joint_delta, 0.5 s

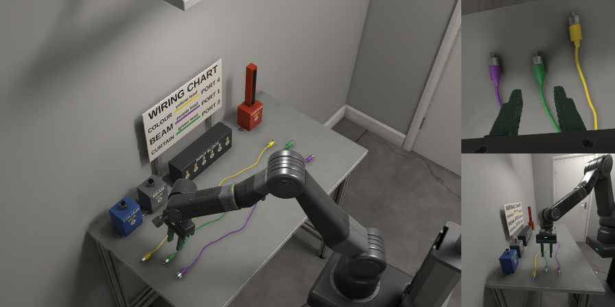R joints -27 46 69 13 57 -57, 612 257 80, 5 23 -97, 98 -22 0, 36. Torso joints 455. Camera -45 949 1571, 36 -56 -74, -84 -55 1

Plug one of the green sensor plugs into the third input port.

R494532478514489461500
